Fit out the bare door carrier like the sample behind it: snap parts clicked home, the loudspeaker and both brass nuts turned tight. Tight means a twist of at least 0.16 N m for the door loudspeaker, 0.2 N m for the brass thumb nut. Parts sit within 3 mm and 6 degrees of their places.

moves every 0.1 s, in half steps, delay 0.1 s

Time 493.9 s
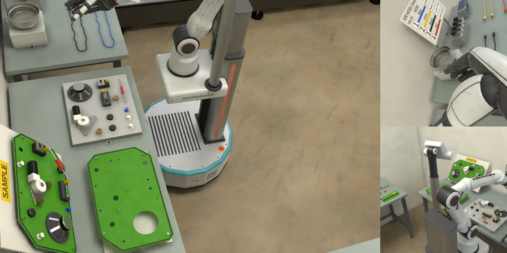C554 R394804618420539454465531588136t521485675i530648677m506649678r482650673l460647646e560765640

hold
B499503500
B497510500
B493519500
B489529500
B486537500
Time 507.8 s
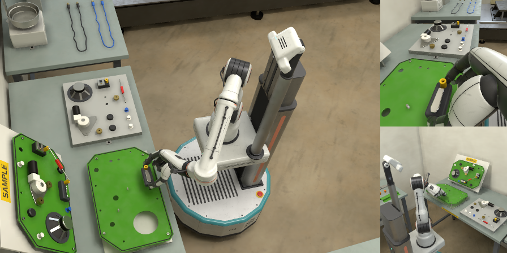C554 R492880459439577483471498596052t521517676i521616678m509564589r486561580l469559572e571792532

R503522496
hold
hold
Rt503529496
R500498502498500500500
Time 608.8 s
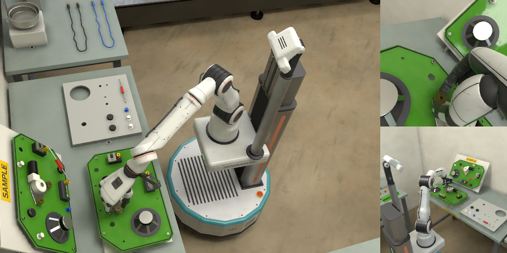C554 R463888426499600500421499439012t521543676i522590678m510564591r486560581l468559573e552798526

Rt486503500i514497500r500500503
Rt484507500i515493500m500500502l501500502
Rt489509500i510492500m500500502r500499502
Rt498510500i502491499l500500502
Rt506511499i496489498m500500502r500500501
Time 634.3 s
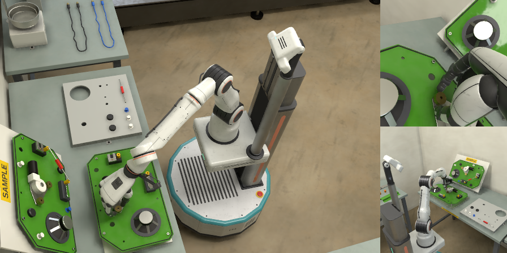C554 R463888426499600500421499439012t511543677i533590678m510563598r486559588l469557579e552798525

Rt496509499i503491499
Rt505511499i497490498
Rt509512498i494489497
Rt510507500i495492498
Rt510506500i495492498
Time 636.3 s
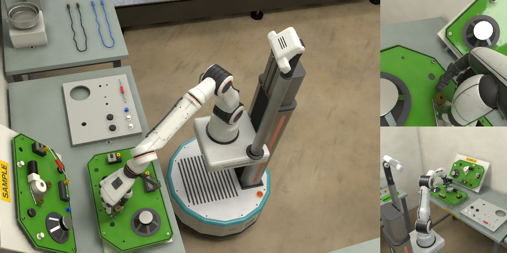C554 R463888426499600500421499439007t505546677i538587678m510563598r486559588l469557579e552798525

Rt502510499i499491498
Rt508512498i494488497
Rt509511498i494489497
Rt510507500i495492498
Rt511506499i495493497
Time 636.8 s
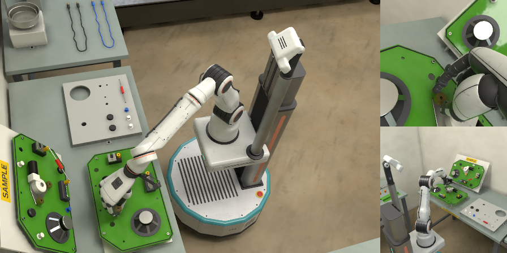C554 R463888426499600500421499439000t505553676i537581678m510563598r486559588l469557579e552798525

Rt511506499i494493497
Rt512507497i493492496
Rt513508497i493492496
Rt513509496i493491496
Rt513511496i495490496
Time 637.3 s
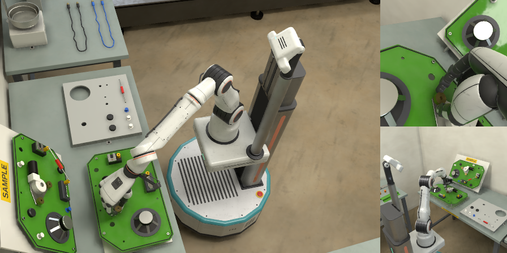C554 R462888426499600500421499439006t513547676i529586678m510563598r486559588l469557579e552798525

Rt511512496i496489496
hold
Rt502498500i499502500
Rt500495500i500505500
Rt498496500i502504500
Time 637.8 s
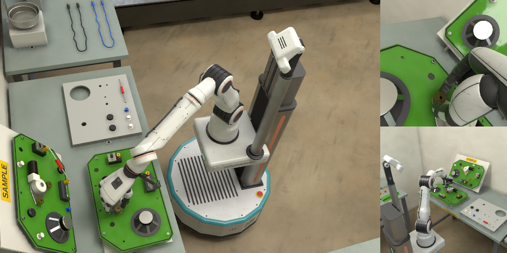C554 R462888426499600500421499439011t522544676i522589678m510563598r486559588l469557579e552798526

Rt492499500i507501500
Rt485504500i513497500
Rt483508500i515493500
Rt489509500i510492500
Rt499510499i502491499
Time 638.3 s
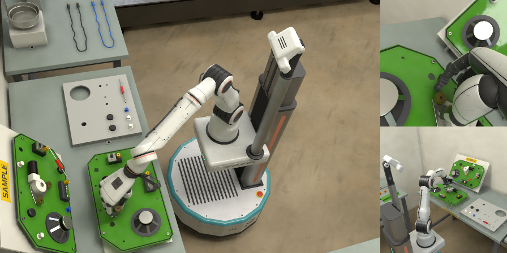C554 R463888426499600500421499439007t504547676i539587678m510563598r486559588l469557579e552798525

Rt507511499i496489498
Rt509512498i494488497
Rt510507499i495491497
Rt510507499i495492497
Rt511507499i494492497
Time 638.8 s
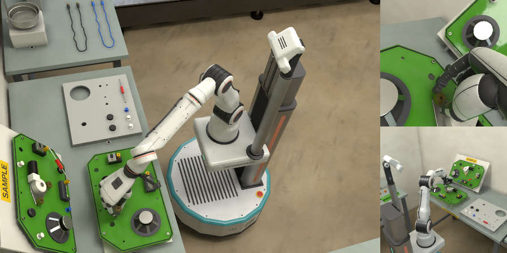C554 R463888426499600500421499439000t506552676i537581678m510563598r486559588l469557579e552798525

Rt512507498i493492496
Rt513508497i493492496
Rt513509497i493491496
R502498502t512510496i494490496
Rt510512496i495489496
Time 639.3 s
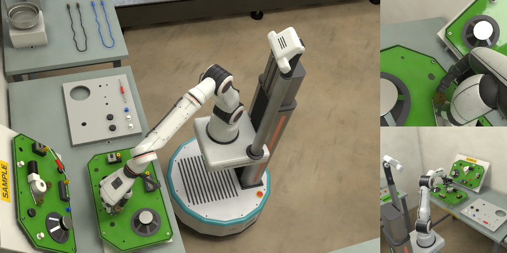C554 R462888426499600500421499439007t517546677i526587678m510563598r486559588l469557579e552798525

Rt508513496
Rt503499500i498501500
Rt501496500i499504500
Rt500496500i500505500
Rt495498500i505503500
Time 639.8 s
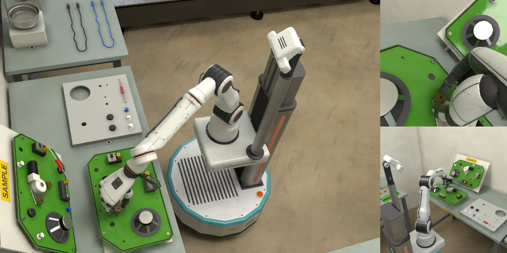C554 R463888426499600500421499439012t521543676i522590678m510563598r486559588l469557579e552798525

Rt488502500i511499500
Rt484506500i515494500
Rt486509500i513492500
Rt495509499i506491499
Rt504511499i498490498
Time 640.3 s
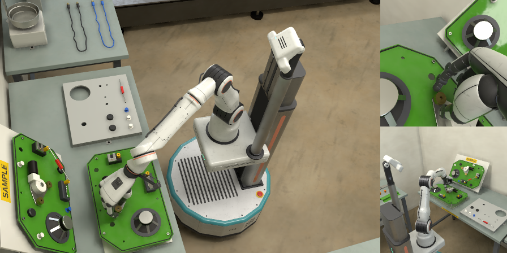C554 R463888426499600500421499439002t503550677i541584678m510563598r486559588l469557579e552798525

Rt509512498i494488497
Rt510508500i494491498
Rt510507499i495492497
Rt511507499i495493497
Rt511507498i494493497
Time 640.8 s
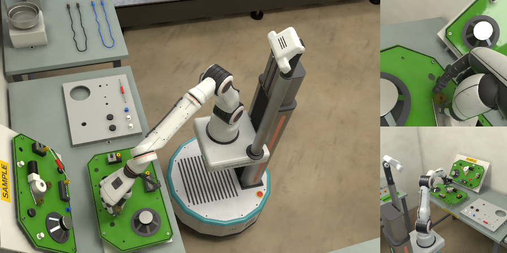C554 R463888426499600500421499439000t507551677i537581678m510563598r486559588l469557579e552798525

Rt512507497i493492496
Rt513508497i493492496
Rt512510496i493491496
Rt511511496i494490496
Rt510512496
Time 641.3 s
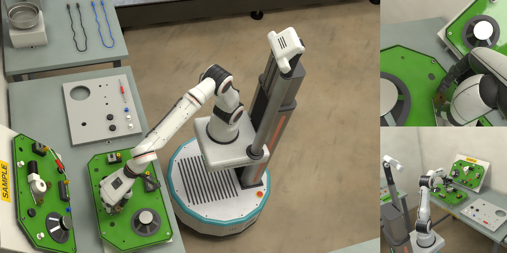C554 R462888426499600500421499439007t516546676i526587678m510563598r486559588l469557579e552798525

Rt505500500i497501500
Rt503497500i498503500
Rt502496500i499505500
Rt498497500i502503500
Rt491500500i509500500
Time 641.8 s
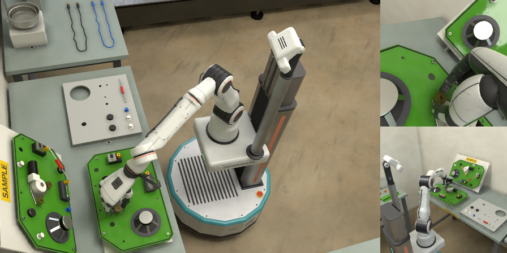C554 R463888426499600500421499439014t521542676i523592678m510563598r486559588l469557579e552798525

Rt485505500i515496500
Rt484508500i515492500
Rt491509500i508492500
Rt500510499i500491499
Rt507512498i495489497
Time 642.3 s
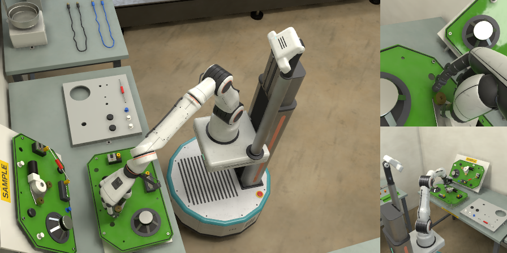C554 R463888426499600500421499439000t504552676i540582678m510563598r486559588l469557579e552798525

Rt509511498i494488496
R502498502t510507499i495492497
Rt511506499i495492497
Rt512506499i494492497
Rt513506498i494492496
Rt514507498i493492496
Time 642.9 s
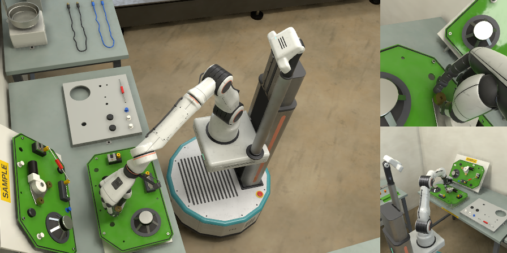C554 R463888426499600500421499439000t506552676i535582678m510563598r486559588l469557579e552798525

Rt515508497i493491496
Rt515509497i493490496
Rt515510497i495489496
Ri497489497
Rt510508498i500491497
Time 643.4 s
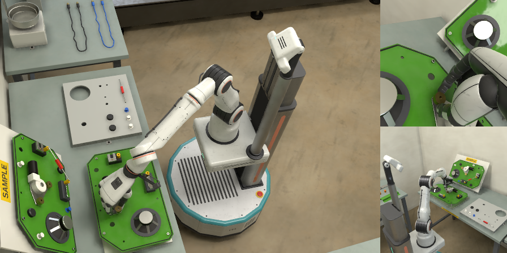C554 R462889426499600500421499439006t512548675i524587678m510563598r486559588l469557579e552798525

Rt509500500i500499499
Rt508493501i500505500
hold
hold
Rt500499500
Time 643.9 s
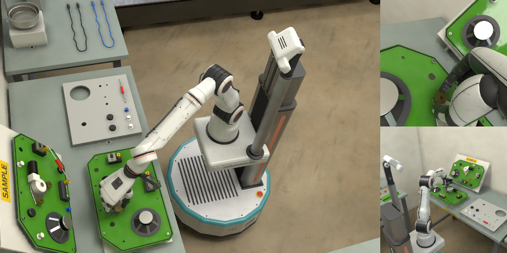C554 R463888425499600500421499439014t522542676i522591678m510563598r486559588l469557579e552798525

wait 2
Rm500500503r500499502l500500501
Ri499500500m499500503r500498505l500500502
Rm499500503l500500502
R502494502500494500500t499496500i499504500m499500503r500500503l500500502
R502482502500482500500m500500503r500500502l500500502
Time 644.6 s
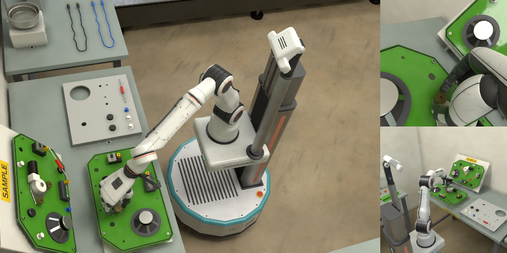C554 R463888426499600500422500438017t522540676i522593678m509563602r486557593l469557581e552798526

R500470500500470500500m500500503
R500466500500466500500m500499502l501499502
R502472500498472498500
R502484502498484498500
hold
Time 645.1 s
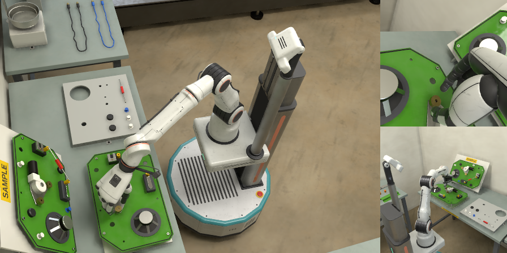C554 R463882425499600500439500421020t521537676i521596678m509562605r486557594l470556584e550798527

hold
hold
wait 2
R501496504
hold
hold
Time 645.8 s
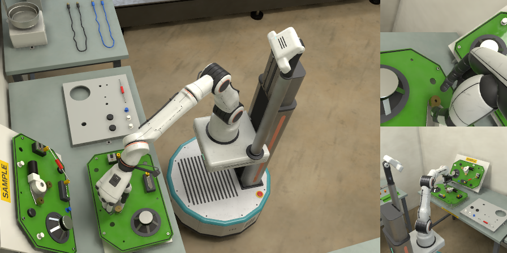C554 R463882426500600500439500421020t521537676i521596678m509562605r486557594l470556584e550798527

hold
Rt500499501i500502501
Rt500490502i501512502m499501508
Rt500473503i503527503m498510539
Rt500458500i508540500m497547565
Rt501465498i507533498m500578557
Rt501475496i508520497m502562529
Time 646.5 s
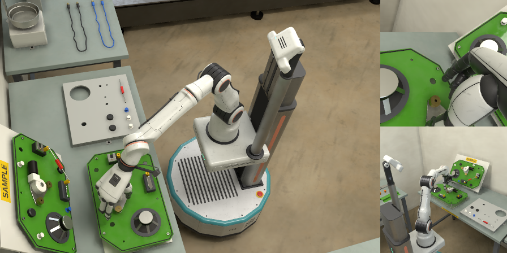C554 R463882426500600500439500421090t521501679i527633680m506591665r486557594l470556584e550798527

Ri505510497m503535503
Rm501516499
hold
Rt500503501i500503499m500499500
Rt500511501i500498499m500490500
